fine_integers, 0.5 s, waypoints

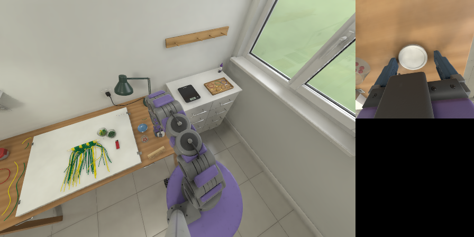R 534 68 19, 0 0 -100, 0 -100 0, 87. Camera 40 115 981, 51 -21 -84, -38 -92 0
53356,6783,1950,31389,7,-33,8700

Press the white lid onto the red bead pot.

53433,6749,1489,31390,2,31,4700
